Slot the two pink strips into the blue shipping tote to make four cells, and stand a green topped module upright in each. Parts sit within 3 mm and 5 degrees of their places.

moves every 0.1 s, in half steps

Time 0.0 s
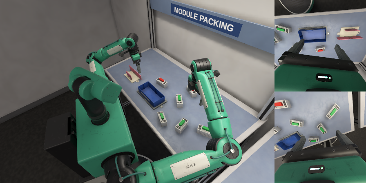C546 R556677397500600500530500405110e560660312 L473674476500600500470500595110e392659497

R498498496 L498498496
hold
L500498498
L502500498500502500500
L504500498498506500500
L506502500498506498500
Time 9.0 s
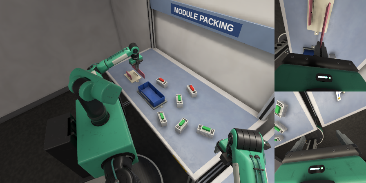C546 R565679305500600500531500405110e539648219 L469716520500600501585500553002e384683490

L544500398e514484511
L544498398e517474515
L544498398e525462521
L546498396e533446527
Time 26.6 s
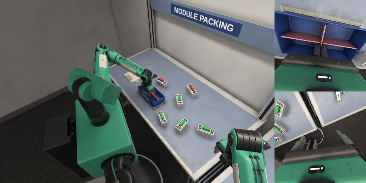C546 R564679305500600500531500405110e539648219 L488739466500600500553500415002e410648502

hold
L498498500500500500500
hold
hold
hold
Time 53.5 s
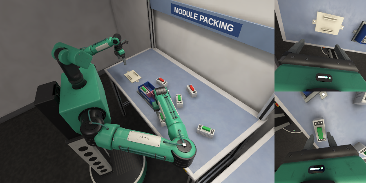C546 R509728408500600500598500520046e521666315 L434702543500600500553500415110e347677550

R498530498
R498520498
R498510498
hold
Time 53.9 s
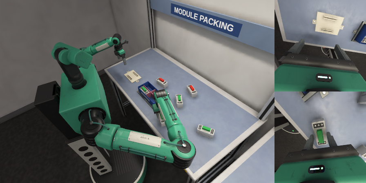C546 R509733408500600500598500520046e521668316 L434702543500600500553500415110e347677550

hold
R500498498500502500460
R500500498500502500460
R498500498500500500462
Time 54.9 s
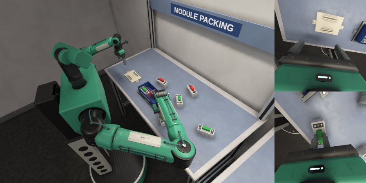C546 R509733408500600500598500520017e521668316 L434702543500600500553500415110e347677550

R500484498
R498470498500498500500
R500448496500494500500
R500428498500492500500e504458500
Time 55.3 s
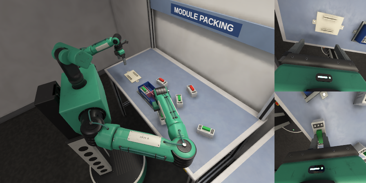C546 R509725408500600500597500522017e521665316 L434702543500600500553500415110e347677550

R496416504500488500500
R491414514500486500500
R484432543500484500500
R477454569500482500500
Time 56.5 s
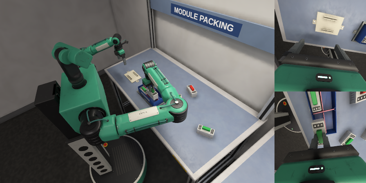C546 R495711452500600500586500552017e523655362 L434702543500600500553500415110e347677550

R493528518
R496522502
hold
R498500496
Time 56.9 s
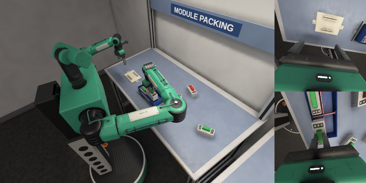C546 R494715453500600500585500552017e522658364 L434702543500600500553500415110e347677550

hold
hold
R498504498
R498512496
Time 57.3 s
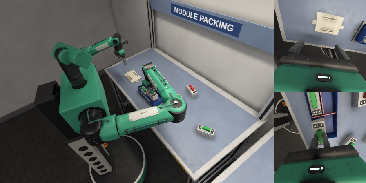C546 R494716454500600500585500552017e522659364 L434702543500600500553500415110e347677550

R494514494
R494514494500498500500
R496520498
R498528500500500500500
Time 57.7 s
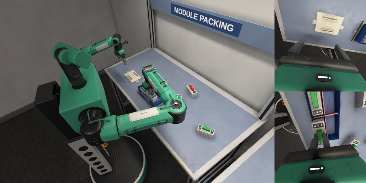C546 R494721453500600500585500553017e522661364 L434702543500600500553500415110e347677550

R500532500
R502534498
R502530498
R500528498
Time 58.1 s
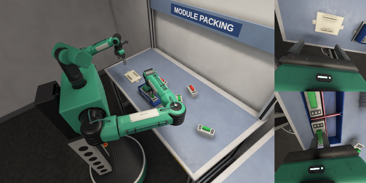C546 R494729454499600500585500553017e522666365 L434702543500600500553500415110e347677550

R498520498
R498514498
hold
hold
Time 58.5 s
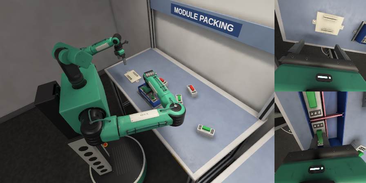C546 R494732454500600500585500553017e521668365 L434702543500600500553500415110e347677550

hold
R498502498
R498506496
R498504496
R498502498500500500514
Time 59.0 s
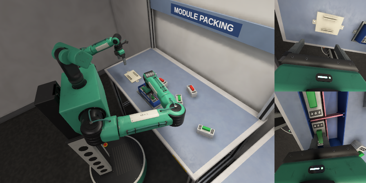C546 R494733453500600500585500553017e521668365 L434702543500600500553500415110e347677550

R498502498500500500506
hold
hold
R498496498
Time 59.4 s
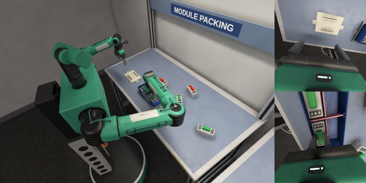C546 R494733454500600500585500553023e521669365 L434702543500600500553500415110e347677550

R498482496e502484500
R502466496
R511444486500496500500
R527432473500492500500
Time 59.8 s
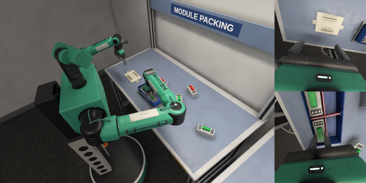C546 R495726453500600500584500554023e522664363 L434702543500600500553500415110e347677550

R550450450500488500500
R569476433500486500523
R579494423500486500500
R579500421500486500500e505496418
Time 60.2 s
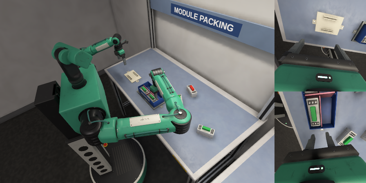C546 R509719439500600500578500562047e525660347 L434702542500600500553500415110e347677550

R577504423500488500500e501496422
R575504423500488500500e497498426
R577504423500486500500e495500426
R579504423500486498500e489498430 Le504496504
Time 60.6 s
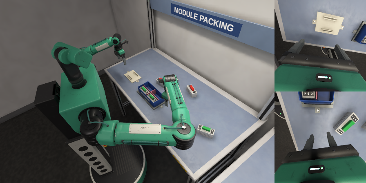C546 R526720423499600500571500570046e524660329 L434702543500600500553500415110e347678550

R579504423500488498500e489502436
R579502423500488500500e488500440
R577506423500486500500e488502448
R577504425500486498500e488496454
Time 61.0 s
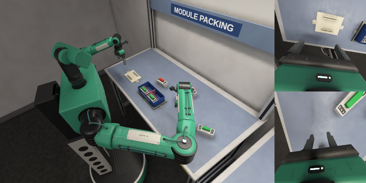C546 R544722406499600500564500577046e521660315 L434702542500600500553500415110e347677550

R577504425500488498500
R577502425500488500500
R575504423500488500500
R575502427500488498500
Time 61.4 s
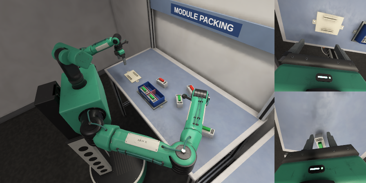C546 R561723389499600500556500583046e519660307 L434702543500600500553500415110e347677550

R565502437500488498500
R550502450500490500500
R535502465e498496496
R521500477500498498500
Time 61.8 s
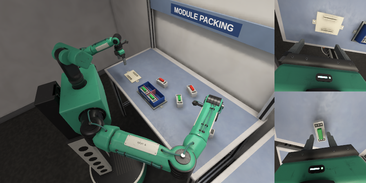C546 R574724378499600501550500586046e517660304 L434702543500600500553500415110e347677550

R510498490
hold
hold
R498498498
R498500498
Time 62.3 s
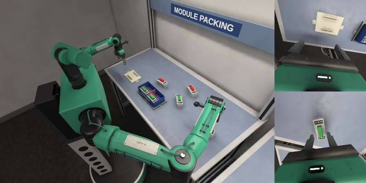C546 R575724377500600500550500587046e517660304 L434702543500600500553500415110e347677550

R498510498500498500500
R498522498
R498532500
R498538500
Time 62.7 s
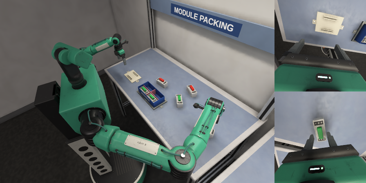C546 R575728377500600500549500587046e517662304 L434702543500600500553500415110e347677550

R498532498
R498522498
hold
hold
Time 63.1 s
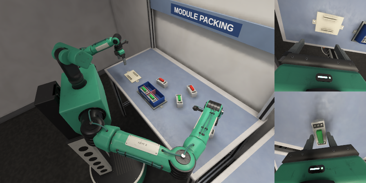C546 R575734377500600500549500587046e517665305 L434702543500600500553500415110e347677550

R500498498500500500460
R500500498500500500460
R498500498500500500460
R498500498500500500479
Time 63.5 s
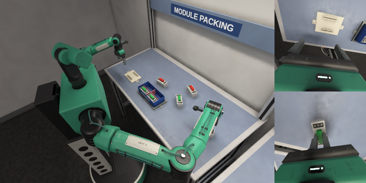C546 R575734377500600500549500587018e517665305 L434702543500600500553500415110e347677550

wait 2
R498498498
hold
R500494498
R500480498
R498462498500502498500
R498438498500506498500e500470496
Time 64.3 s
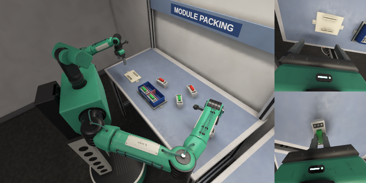C546 R575730377500600500550500587017e517663304 L435702543500600500553500415110e347677550

R496416500500508500500e502462500
R486406511500512502500e502460502
R473412527500514500500e504466510
R452438552500512500500e509474524
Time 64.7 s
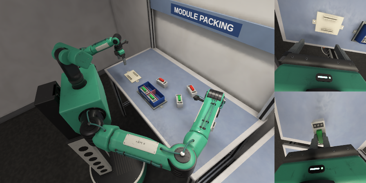C546 R572711380500600500557500582017e518655304 L434702542500600500553500415110e347677550

R435468573500512500500e513486535
R427488581500512500500e516496543
R427494583502512502500e516500547
R427500581502512502500e516500553
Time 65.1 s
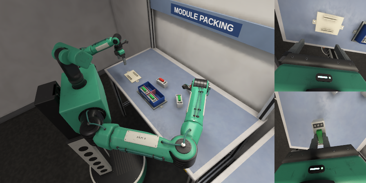C546 R557707398500600500564500577017e520653312 L434702543500600500553500415110e347677550

R429500581500512500500
R429498581500512500500
R427498581502512500500
R427498579502512500500e511498568
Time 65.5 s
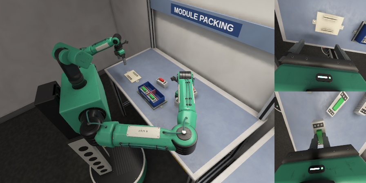C546 R542707417500600500571500570017e523653325 L434702543500600500553500415110e347677550

R429500579500510500500e509498576
R427500579500510500500e505498578
R425500579500512500500e503500580 Le504500502
R427496581500512500500e500498586
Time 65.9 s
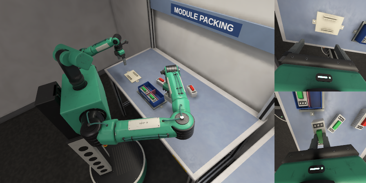C546 R526708435500600499577500563017e525652342 L434702543500600500553500415110e347678550

R427496581502512500500e496496586
R427504577502512502500e491508584
R431502577502510500500e487508585
R445512562500508500500e485506577
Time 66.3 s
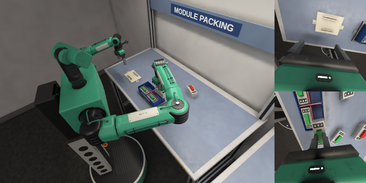C546 R510709453500600500583500556017e523652361 L434702543500600500553500415110e347677550

R458524544500506500500
R477528523502504500500
R492524504502502500500
R498512496
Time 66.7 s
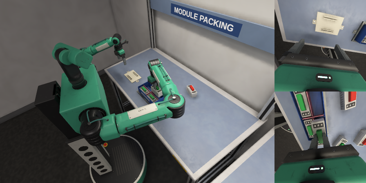C546 R505715460500600500584500553017e521655368 L434702543500600500553500415110e347678550

hold
hold
R500504500
R502512500500500502500
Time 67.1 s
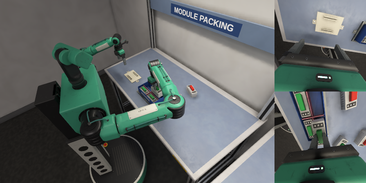C546 R505716460500600500584500554017e521656368 L434702543500600500553500415110e347678550

R504514500
R504514502
R502520500
R498528498
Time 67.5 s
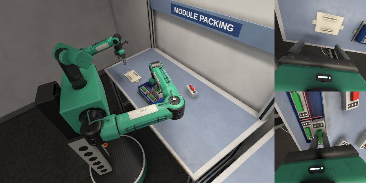C546 R506720461499600500585501553017e521659369 L434702543500600500553500415110e347678550

R496532496
R496532496
R498530498
R498528498
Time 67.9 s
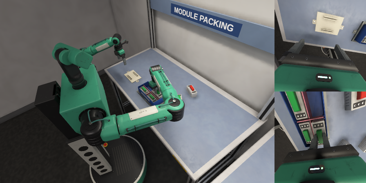C546 R505728461499600500585501553017e521663369 L434702543500600500553500415110e347678550

R498522496
R498514496e498502504
hold
hold
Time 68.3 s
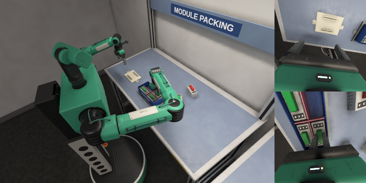C546 R505732460499600500584501553017e521664369 L434702543500600500553500415110e347677550

R500498498
hold
R498498498
R498502498
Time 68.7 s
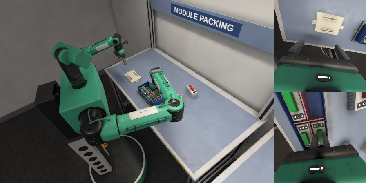C546 R505732461499600500585501553017e521665369 L434702543500600500553500415110e347677550

R500506498
hold
R500502496500500500515
R498502496500500500506
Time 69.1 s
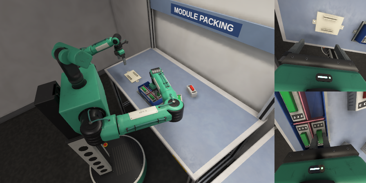C546 R505733461499600500585501553023e521665369 L434702543500600500553500415110e347677550

hold
hold
R500496498
R500484498
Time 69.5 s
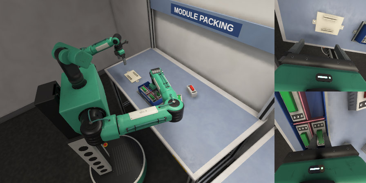C546 R505733461499600500585501553023e521665369 L434702543500600500553500415110e347677550

R500468498502502500500
R510448494502512500500
R523436487500522500500
R547452478500528500500
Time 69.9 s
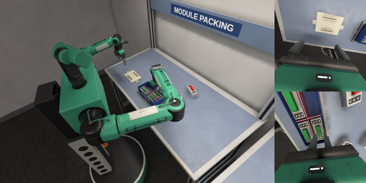C546 R508723460499600501589500546023e522661367 L434702543500600500553500415110e347677550

R569476471500534500523
R583494465498536500500e507494470
R589504462500536500500e507496468
R587510462500536498500
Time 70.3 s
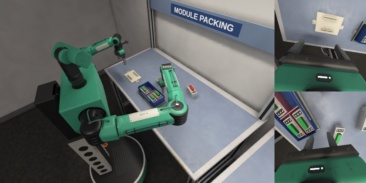C546 R526721453499600501598501520046e523659359 L434702543500600500553500415110e347677550

R585512464500534498500
R573508469500530500500
R557506474500524500500
R539502482500516498500
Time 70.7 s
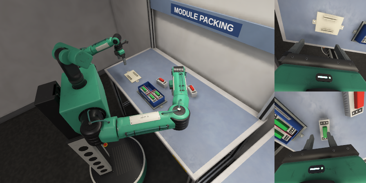C546 R542723446499600500600501497046e524661355 L434702543500600500553500415110e347678550

R523500487500510498500
R510500492
hold
hold
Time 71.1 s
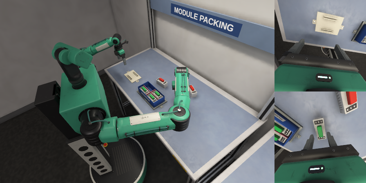C546 R545724445500600500600500493046e524661354 L434702543500600500553500415110e347678550

hold
R498510500
R498522500
R498532498
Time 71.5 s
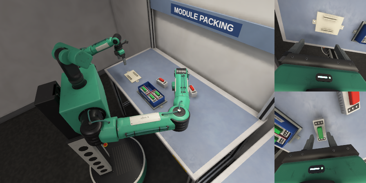C546 R545727445500600500600500493046e524662354 L434702543500600500553500415110e347678550

R498534498e498512510
R500530498
R500520498
R498510496
